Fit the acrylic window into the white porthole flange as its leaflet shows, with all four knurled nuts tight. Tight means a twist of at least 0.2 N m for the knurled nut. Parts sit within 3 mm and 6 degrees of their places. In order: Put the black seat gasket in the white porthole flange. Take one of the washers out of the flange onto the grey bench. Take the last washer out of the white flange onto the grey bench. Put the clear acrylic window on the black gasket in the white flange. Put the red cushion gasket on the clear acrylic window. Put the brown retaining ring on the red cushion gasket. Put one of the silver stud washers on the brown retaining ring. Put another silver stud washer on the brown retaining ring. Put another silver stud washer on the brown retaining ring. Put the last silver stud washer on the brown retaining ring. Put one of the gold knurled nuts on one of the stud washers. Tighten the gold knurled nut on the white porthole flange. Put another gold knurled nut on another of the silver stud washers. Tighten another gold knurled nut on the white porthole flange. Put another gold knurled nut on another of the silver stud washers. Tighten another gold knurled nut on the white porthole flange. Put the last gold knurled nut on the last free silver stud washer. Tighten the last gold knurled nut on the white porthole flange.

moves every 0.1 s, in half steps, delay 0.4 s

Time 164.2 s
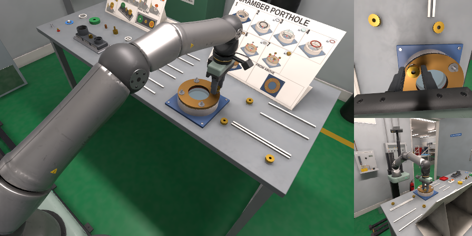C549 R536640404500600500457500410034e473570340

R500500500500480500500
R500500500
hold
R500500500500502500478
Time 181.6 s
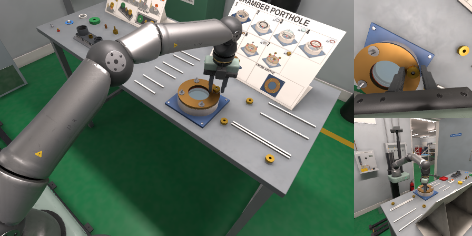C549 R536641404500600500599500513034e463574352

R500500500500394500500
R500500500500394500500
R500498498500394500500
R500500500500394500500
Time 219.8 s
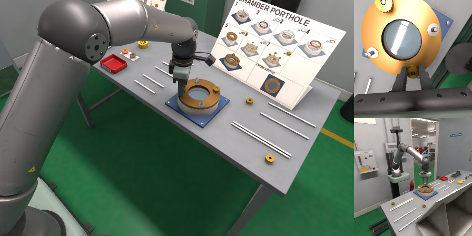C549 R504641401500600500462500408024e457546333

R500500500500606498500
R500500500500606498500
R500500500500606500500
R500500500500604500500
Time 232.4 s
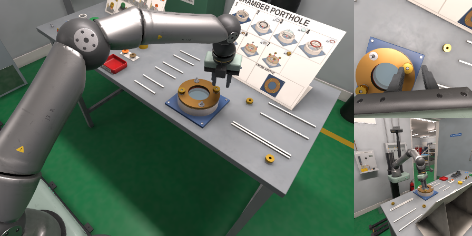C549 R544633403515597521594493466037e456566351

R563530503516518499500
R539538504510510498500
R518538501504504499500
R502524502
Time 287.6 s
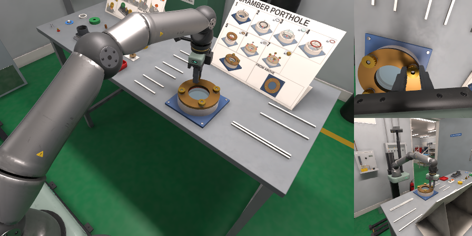C549 R519640418500600500556500583024e456572355

R500502502500598500500
R500502502500560500500
R500502502500520500500
hold
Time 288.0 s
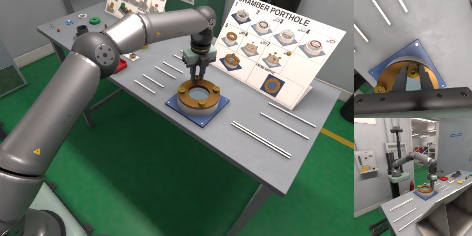C549 R519640418500600500599500517024e454573356

hold
R500500500500500500500
hold
hold
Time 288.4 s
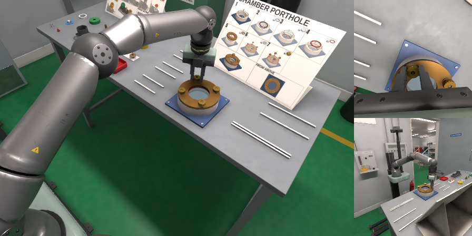C549 R519640418500600500598500480024e453574357

hold
R500500502500484500514
R500502502500466500510
R500502500500438500500
R500500500500410500500
R502498500500396500500
R500500500500394500500
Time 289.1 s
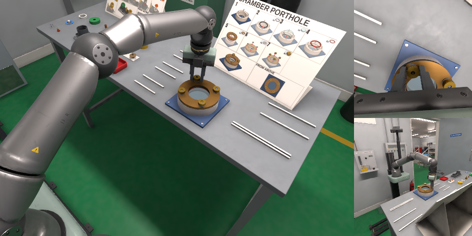C549 R519640419500600500599500488037e454574357

R500500500500394500500
R500500500500394500500
R500500500500394500500
R500500498500394500500
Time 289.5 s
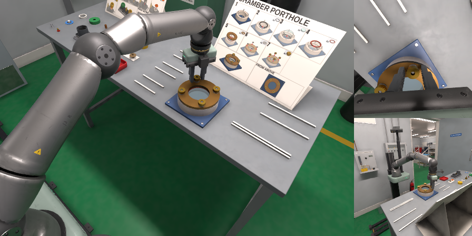C549 R519640419500600500579500561034e455572355

R500498500500396500500
R500498500500396500500
R500500500500394500500
R500502500498394500500
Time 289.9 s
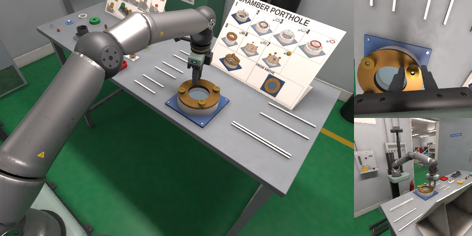C549 R519640419500600500520500598034e458570353

R500500500500394500500
R500500500500394500500
R500500498500396498500e506496497
R500502500500396500500
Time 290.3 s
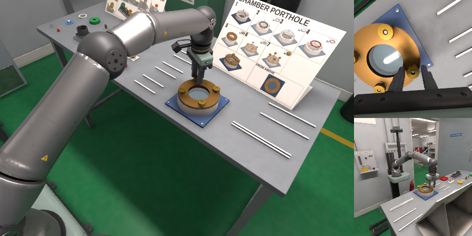C549 R519640419500600500443500582034e461570351

R500500500500394500500
R502498500500394500500
R500498500500394500500
R500500500500394498500
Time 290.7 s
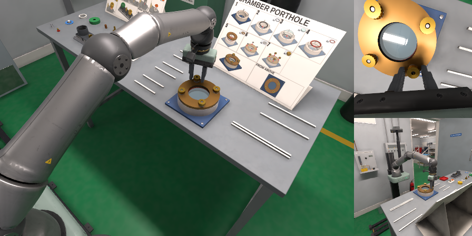C549 R519640419500600500401500516034e462569349

R500502500500394498500
R498500502500396500500
R500500500500396500500
R500500500500394500500
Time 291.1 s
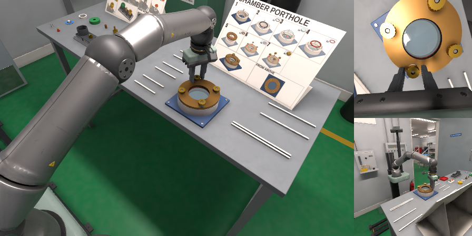C549 R519640418500600500421500439034e465569347

R500500500500394500500
R502500500500402500500
R500500500500440500500
R500500500500480500500
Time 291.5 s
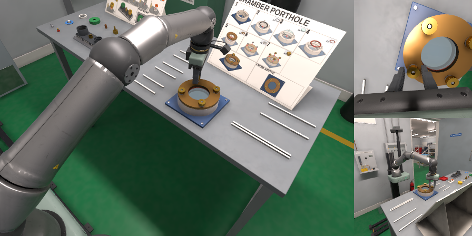C549 R519640419500600500489500401034e468569345

hold
hold
R500500500500514500478
R500500500500532500500
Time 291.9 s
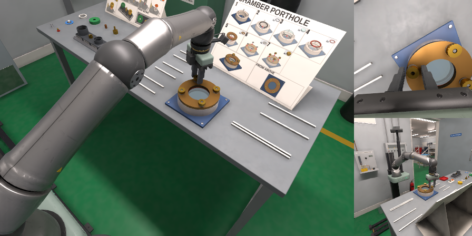C549 R519640419500600500545500410034e470570344

R500500500500562500500
R500500500500592500500
R500500500500604500500
R500500500500606500500
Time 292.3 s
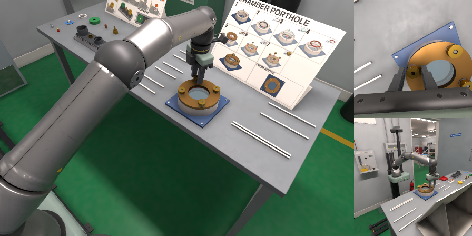C549 R519640419500600500538500407025e469570344

R500500500500606500500
R500500500500606500500
R500500502500604500500
R500500502502604500500
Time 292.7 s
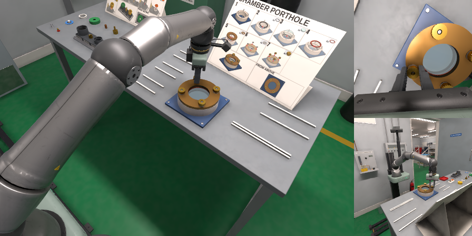C549 R519640418500600500471500404024e467569346

R500500502502606500500e482498511
R500500502500606500500
R500500502500604500500
R500500502502606500500
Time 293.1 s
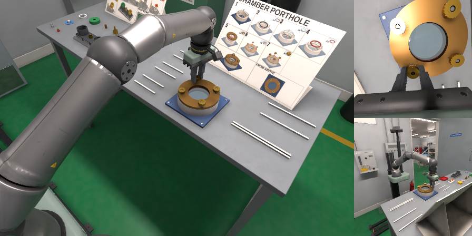C549 R519640418500600500411500455024e464569347

R500500502500606500500
R500500502500606500500
R500500502502606500500
R500500502502606500500
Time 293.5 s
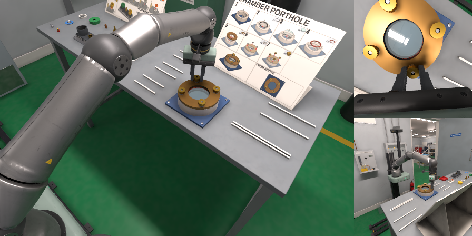C549 R519640418500600500406500533024e461569350

R500500502500604500500
R500500500500604500500
R502500500500606500500
R502500500500606500500
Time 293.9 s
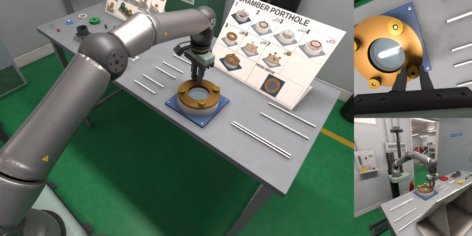C549 R519640418500600500460500591024e459570352

R500500500500606500500
R500502500500606500500
R500502500500606500500
R500502500500606500500
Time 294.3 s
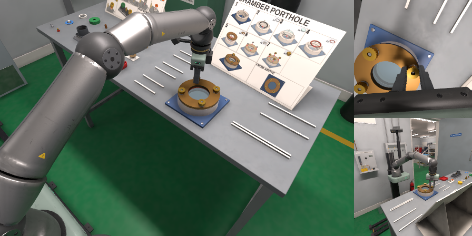C549 R519640419500600500538500593024e457571354

R500502500500606500500
R500502500500598500500e486508513
R500502500500560500500
R500500500500520500500
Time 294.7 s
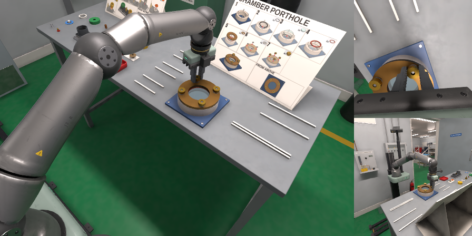C549 R519640419500600500593500537024e455572355

hold
hold
R500500500500486500514
R500500500500468500510
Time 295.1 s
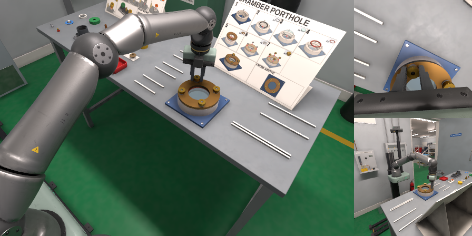C549 R519640419500600500598500481024e453574357

R500500500500438498500
R500500500500410498500
R500500500500396500500
R502500500500394500500
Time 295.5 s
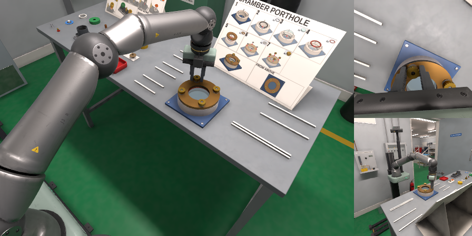C549 R519640419500600500600500492036e453573357

R500500500500394500500
R500500498498396500500
R500500500498396500500
R500500500500394500500
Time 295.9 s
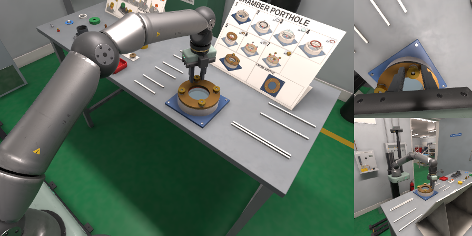C549 R519641419500600500579499562034e455571355

R500500500500394500500
R500498500500394500500
R500498500500396500500
R500500500500394500500
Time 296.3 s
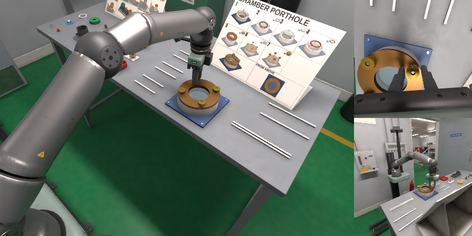C549 R519641419500600500520500598034e458570353

R500502500500394500500
R500500500500396500500
R500500500500394498500e505498495
R502500500500394498500
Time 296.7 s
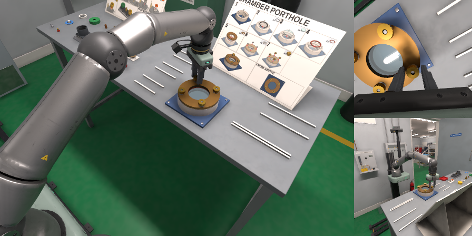C549 R519640419500600500443500582034e460569351

R500500500498396500500
R500498500498394500500
R500500500500394500500
R500500500500396500500
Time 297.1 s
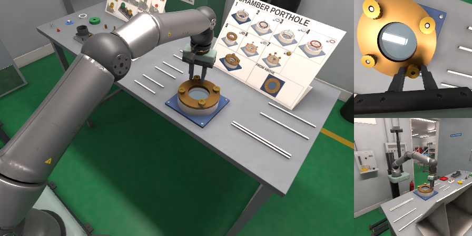C549 R519641419500600500401500515034e462569349

R500500498500396500500
R498502500500394500500
R500500500500394500500
R500500502500394500500
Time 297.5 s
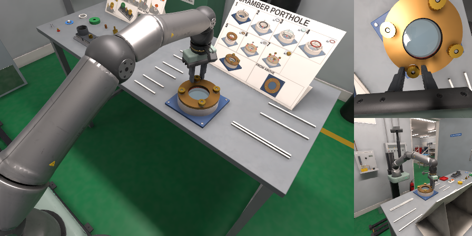C549 R519640419500600500420500440034e465569347

R500500500500394500500
R500500500500402500500
R500500500500440500500
R500500500500480500500
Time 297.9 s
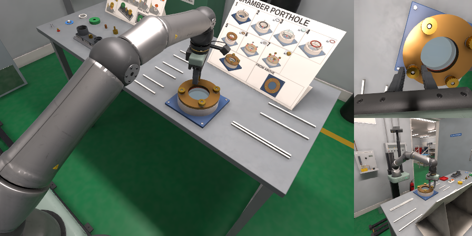C549 R519640419500600500489500401034e468570345

R500500500
R500500500500500500500
hold
R500500500500502500478
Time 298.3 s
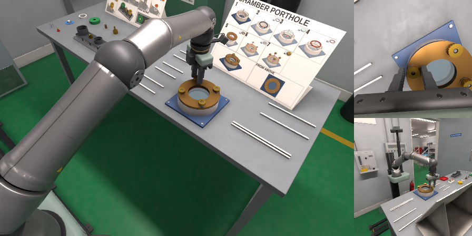C549 R519640419500600500545500410034e469570344

R500500500500514500500
R500500500500532500500
R500500500500562500500
R500500500500590500500
R500500500500604500500
